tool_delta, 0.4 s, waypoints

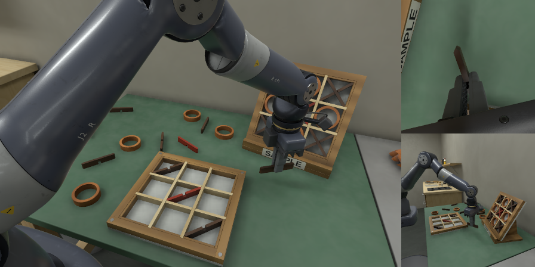R 209 435 490, 3 100 1, 18 0 -98, 6. Base. Camera 506, 1 57 82, 100 -2 0

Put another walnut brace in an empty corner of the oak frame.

R389486503501505473494 B500500500
